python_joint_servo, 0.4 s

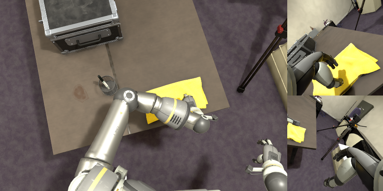R joints 119 79 -82 130 -123 63 -127, 647 -278 235, 1 1 -100, 100 8 1, 60, tips 13 2 104, 20 73 105, 5 76 105, -9 34 55, -18 33 50. L joints 114 16 -101 94 40 -100 126, 712 34 85, 4 4 -100, -72 -69 -5, 35, tips 12 -15 104, 20 -63 105, 5 -63 105, -8 -34 55, -18 -33 50. Torso joints 82. Camera 451 115 1181, 17 11 -98, 50 -87 -1
right.servo_j([2.076, 1.385, -1.439, 2.265, -2.153, 1.101, -2.211])
right.gripper.move(0.060)
right.move_thumb(0.013, 0.002, 0.104)
right.move_index(0.020, 0.073, 0.105)
right.move_middle(0.005, 0.076, 0.105)
right.move_ring(-0.009, 0.034, 0.055)
right.move_little(-0.018, 0.033, 0.050)
left.servo_j([1.988, 0.278, -1.755, 1.633, 0.697, -1.753, 2.201])
left.gripper.move(0.035)
left.move_thumb(0.012, -0.015, 0.104)
left.move_index(0.020, -0.063, 0.105)
left.move_middle(0.005, -0.063, 0.105)
left.move_ring(-0.008, -0.034, 0.055)
left.move_little(-0.018, -0.033, 0.050)
torso.move(0.082)

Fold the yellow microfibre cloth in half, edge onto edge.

right.servo_j([1.999, 1.142, -1.498, 2.127, -2.278, 0.964, -2.266])
right.gripper.move(0.041)
right.move_thumb(0.013, 0.014, 0.104)
right.move_index(0.020, 0.065, 0.105)
right.move_middle(0.005, 0.066, 0.105)
right.move_ring(-0.009, 0.034, 0.056)
left.servo_j([1.967, 0.490, -1.819, 2.007, 0.636, -1.881, 2.360])
left.gripper.move(0.038)
left.move_thumb(0.013, -0.013, 0.104)
left.move_index(0.020, -0.064, 0.105)
left.move_middle(0.005, -0.064, 0.105)
left.move_little(-0.017, -0.032, 0.050)
